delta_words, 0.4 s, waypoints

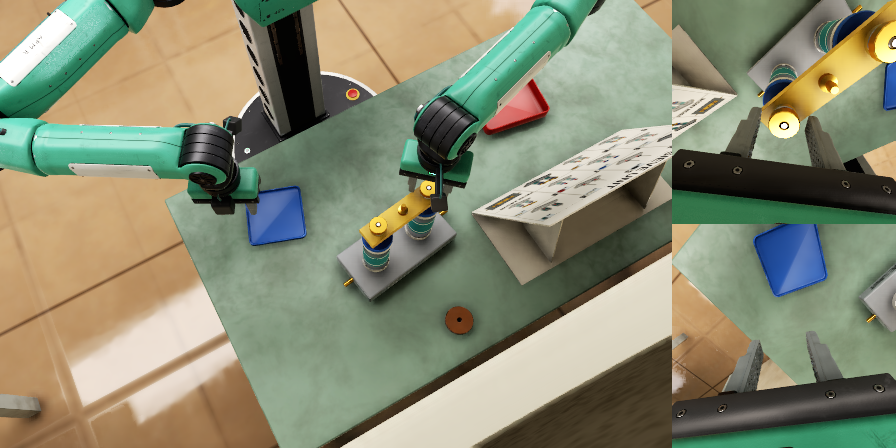R -223 915 387, 0 100 1, 100 0 -1, 47. L 127 905 414, 0 100 0, -97 0 25, 48. Base. Camera 1155, -4 93 36, 100 5 0

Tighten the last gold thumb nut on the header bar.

L right 0 ccw 12 B500500500
